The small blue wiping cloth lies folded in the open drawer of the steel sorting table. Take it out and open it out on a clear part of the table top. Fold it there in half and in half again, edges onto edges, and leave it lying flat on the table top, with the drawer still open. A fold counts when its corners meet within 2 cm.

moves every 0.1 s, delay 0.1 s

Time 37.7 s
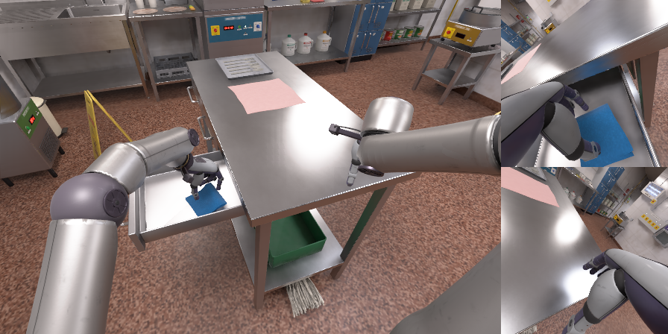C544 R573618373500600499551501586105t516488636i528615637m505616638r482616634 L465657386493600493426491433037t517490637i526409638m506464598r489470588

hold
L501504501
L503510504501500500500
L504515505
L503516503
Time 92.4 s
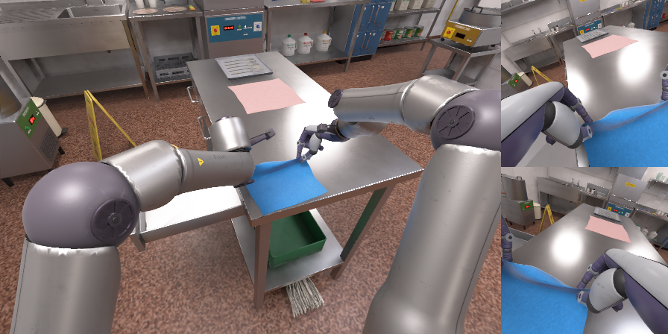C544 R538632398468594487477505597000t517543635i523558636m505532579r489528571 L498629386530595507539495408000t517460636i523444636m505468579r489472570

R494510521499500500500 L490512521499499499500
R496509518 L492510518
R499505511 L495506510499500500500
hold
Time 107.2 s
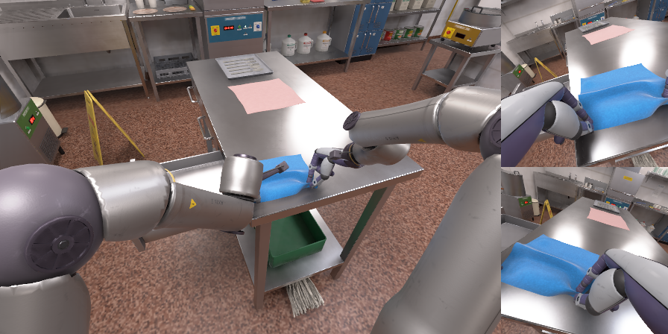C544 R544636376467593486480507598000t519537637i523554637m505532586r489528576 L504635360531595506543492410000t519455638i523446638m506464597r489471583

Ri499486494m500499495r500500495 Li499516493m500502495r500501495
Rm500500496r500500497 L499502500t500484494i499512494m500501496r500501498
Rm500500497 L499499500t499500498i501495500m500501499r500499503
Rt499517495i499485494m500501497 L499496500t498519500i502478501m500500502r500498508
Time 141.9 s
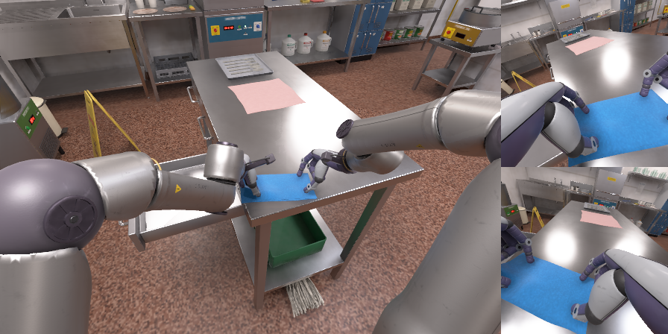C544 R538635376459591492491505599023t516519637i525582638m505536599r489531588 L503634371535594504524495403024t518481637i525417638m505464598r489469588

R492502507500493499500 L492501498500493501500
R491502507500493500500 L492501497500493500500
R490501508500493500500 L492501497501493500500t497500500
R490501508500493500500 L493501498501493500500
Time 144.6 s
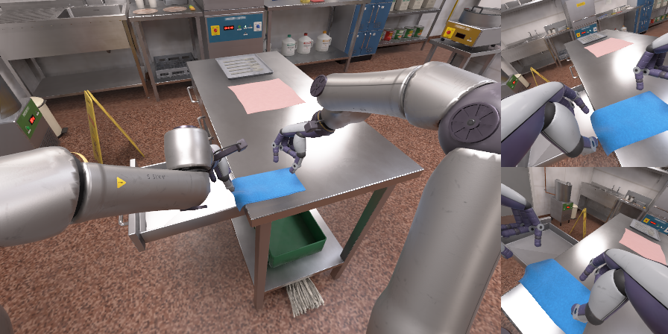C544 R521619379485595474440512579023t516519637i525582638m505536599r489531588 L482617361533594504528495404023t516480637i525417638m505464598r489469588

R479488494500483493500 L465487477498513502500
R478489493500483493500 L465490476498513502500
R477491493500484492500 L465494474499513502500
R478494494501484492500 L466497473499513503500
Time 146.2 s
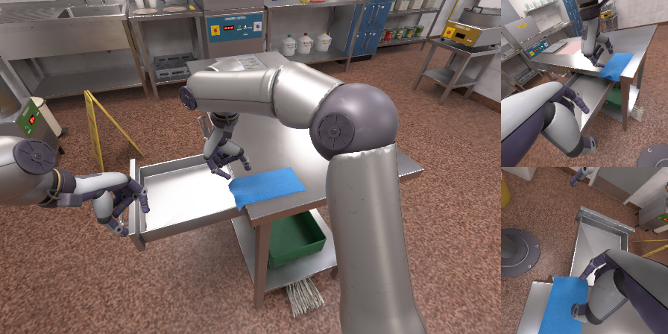C544 R487618367556583503417556506023t516520637i525582638m505536599r489531588 L437612327521597488473494404023t516480637i525417638m505464598r489469588

R480509492503485489500
R480508492503486489500
R481507492503486490500
R484506493502488492500
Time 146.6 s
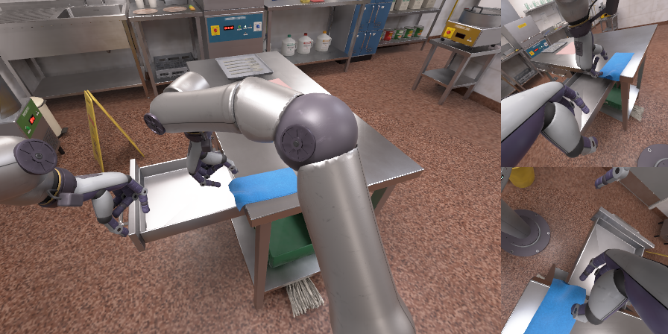C544 R479621364566572520428568492023t516520637i525582638m505536599r489531588 L437612327521597488473494404023t516480637i525417638m506464598r489469588

R489505495501492494500
R494503498501495496500
R497502499
hold
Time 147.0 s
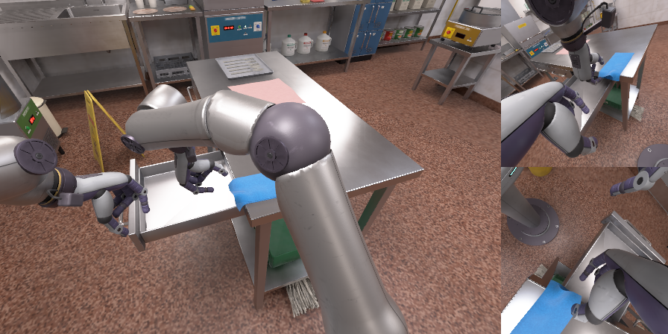C544 R475622363569566529435575485023t516520637i525582638m506536599r489531588 L437612327521597488473494404023t516480637i525417638m506464598r489469588

hold
hold
R505504501
R510509502
R516515502
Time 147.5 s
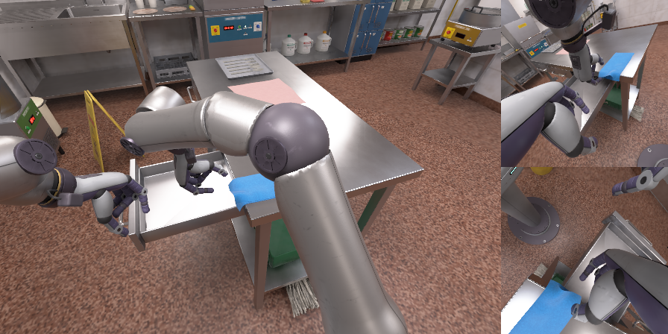C544 R477624363569566529435574486023t516520637i525582638m506536599r489531588 L437612327521597488473494404023t516480637i525417638m505464598r489469588

R519518502
R521516503
R519512503
R517508504
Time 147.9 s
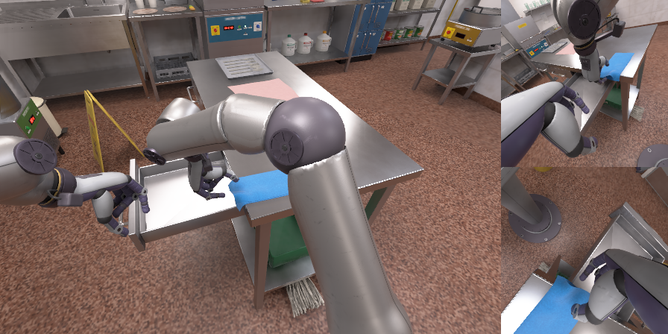C544 R485630364569566529435574486023t516520637i525582638m506536599r489531588 L437612327521597488473494404023t516480637i525417638m506464598r489469588

R514504503
R510501502
R508500501
R505499497
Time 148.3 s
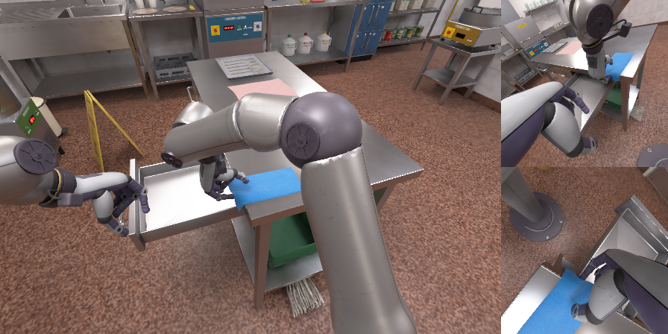C544 R490632366569566529435574486023t516520637i525582638m505536599r489531588 L437612327521597488473494404023t516480637i525417638m506464598r489469588

R504499492
R503499489
R502499488
R500499489
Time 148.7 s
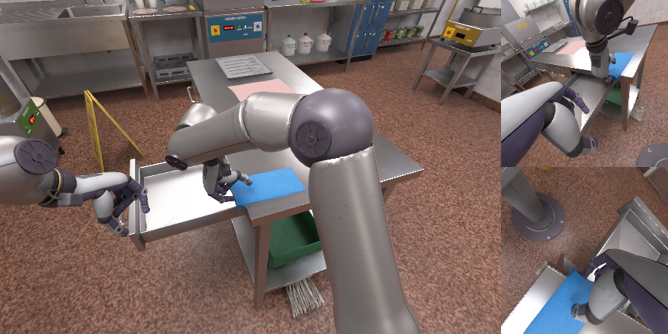C544 R492632362569566529435574486023t516520637i525582638m506536599r489531588 L437612327521597488473494404023t516480637i525417638m506464598r489469588

R498499490
R493500493
R488502495
R486504498
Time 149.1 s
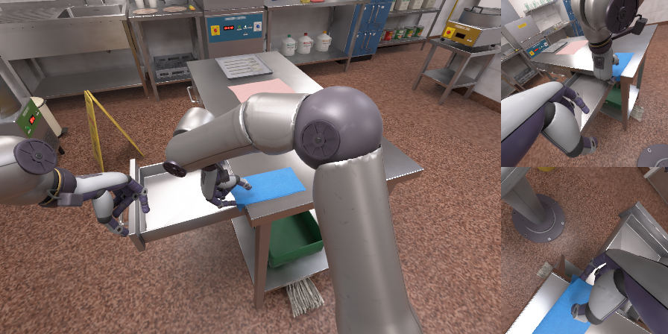C544 R490631358569566529435574486023t516520637i525582638m506536599r489531588 L437612327521597488473494404023t516480637i525417638m505464598r489469588

R486505501
R491504502
hold
hold
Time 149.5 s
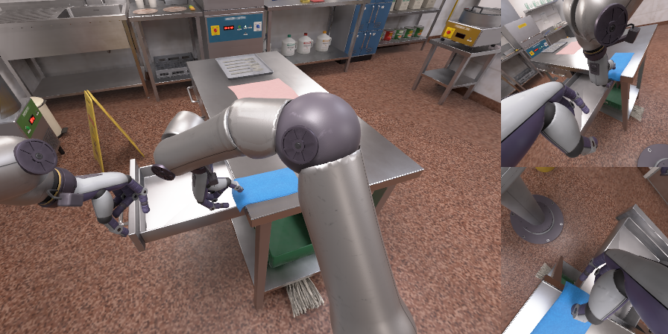C544 R485633359569566529435575486023t516520637i525582638m506536599r489531588 L437612327521597488473494404023t516480637i525417638m506464598r489469588

hold
hold
hold
hold
R500506502504501501500t500501500
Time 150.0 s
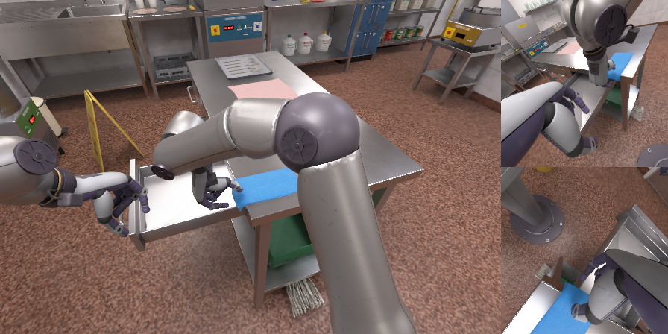C544 R486633359569566529435574486023t516520637i525582638m505536599r489531588 L437612327521597488473494404023t516480637i525417638m505464598r489469588

R499511505509503501500t501505500i500496500m500500499r500500499
R500514508512503501500t500502500i500499500m500501500r500500501
R502514511512503501500t500503500i500498500m500500499r500501500
R506510513508502501500t500509499i499492499m500499497r500499497
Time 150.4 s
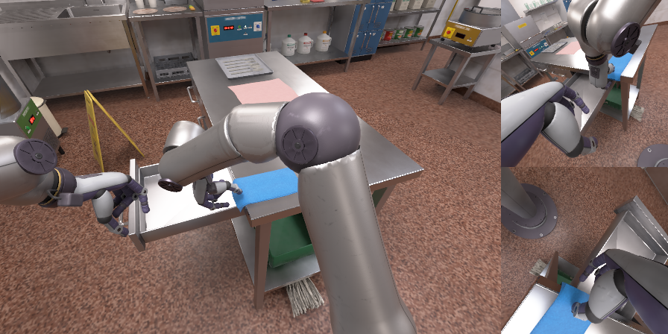C544 R486638362570562535434575498019t517522637i525580638m506537598r489531588 L437612327521597488473494404023t516480637i525417638m505464598r489469588

R510504514t500502500i500499500m500499500r500500499
R513499511t500497500m500500501r500500501
R512497507
R507498503t500497500
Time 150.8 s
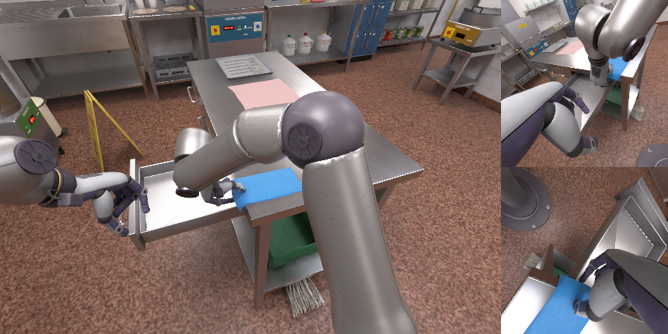C544 R490639367570561537433574503016t517524637i525579638m505536598r489531588 L437612327521597488473494404023t516480637i525417638m505464598r489469588

hold
R500500500
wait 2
R500501500t500497500i500504500
R499503499t500491500i501509500
R500504500t500491500i501509500
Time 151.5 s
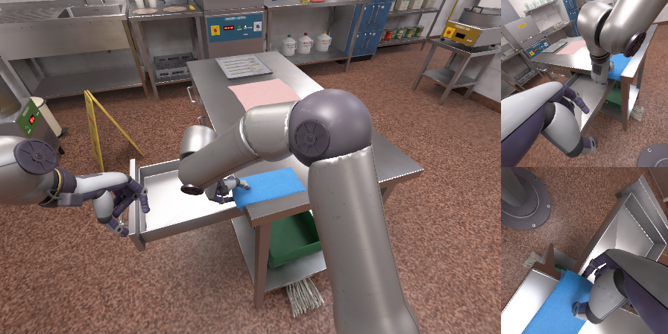C544 R491639367570561537433574503021t516521637i525582638m505536598r489531588 L437612327521597488473494404023t516480637i525417638m505464598r489469588

R502504501
R503504501
R503502501
R503501501
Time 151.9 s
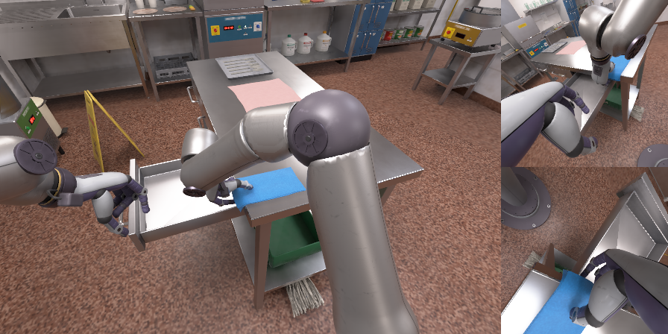C544 R492641368570561538433574503032t516513637i526589638m506536598r489531588 L437612327521597488473494404023t516480637i525417638m506464598r489469588

hold
hold
hold
Rt500507500i499495500
hold
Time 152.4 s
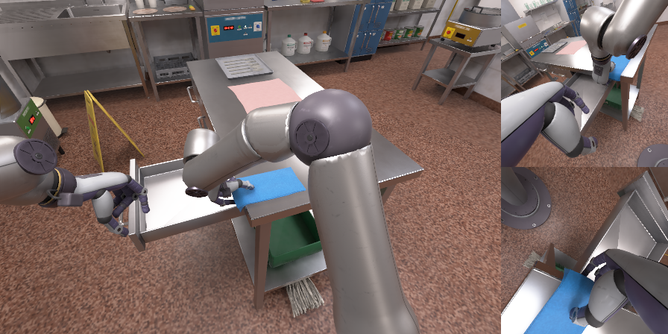C544 R492641368570561537433574503031t516515637i526588638m505536598r489531588 L437612327521597488473494404023t516480637i525417638m505464598r489469588

hold
Rt500504500i499496500
Ri499496500
Rt500503500
Rt500503500i499496500
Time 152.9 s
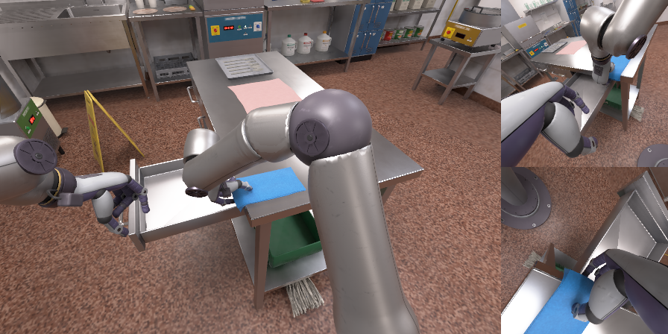C544 R492641368570561537433574503020t516522637i525581638m506536598r489531588 L437612327521597488473494404023t516480637i525417638m506464598r489469588

Rt500504500
Rt500504500i499496500
Rt500504500i499496500
Rt500504500i500501500
Rt500505500
Rt501506500
hold
Rt501507498i499495499r500500499
Rt501513497i499488498m500498495r500499495
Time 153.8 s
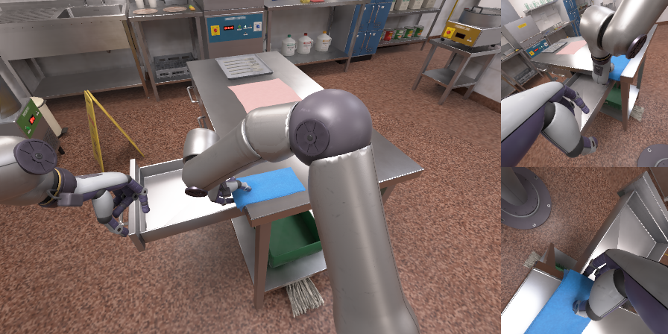C544 R492640368570561538433574503015t516526637i525579638m505536598r489531588 L437612327521597488473494404023t516480637i525417638m506464598r489469588

Rt502516496i499486497
Rt502509498i500494499m500498495r500499495
R501501500t502506499i500498500m500498495r500499495
R501500500t502506499i500498500r500499495
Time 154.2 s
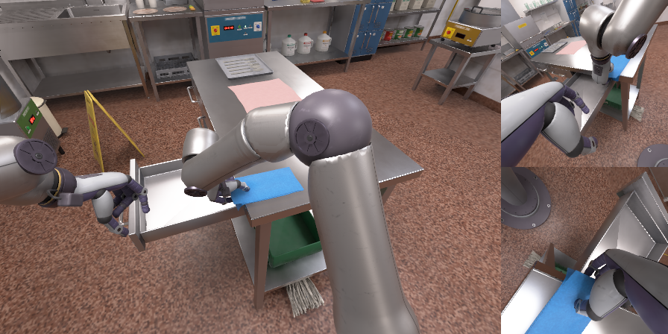C544 R492640368570561538433574503007t515529636i524573637m505534593r489530582 L437612327521597488473494404023t516480637i525417638m505464598r489469588

R500498500m500500497r500499497
R499496500t502506499i500496499
R497495500
R496494499t501504500m500500501r500500501
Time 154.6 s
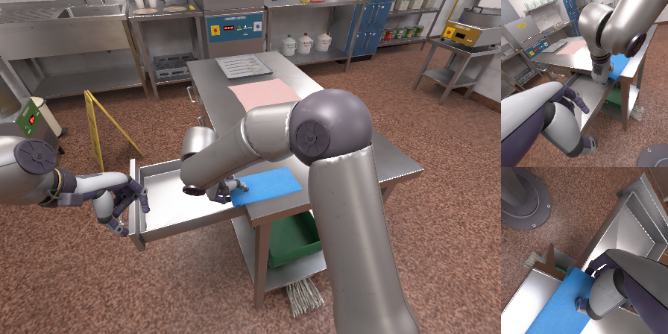C544 R492639368570561537433574503001t516534635i524572637m505533589r489529579 L437612327521597488473494404023t516480637i525417638m506464598r489469588

R496494499i500498500
R496494499t501503500i500497500m500499500
R496495499t501504499i500496499m500500498r500500499
R496497499t500506499i499494499m500500497r500500497
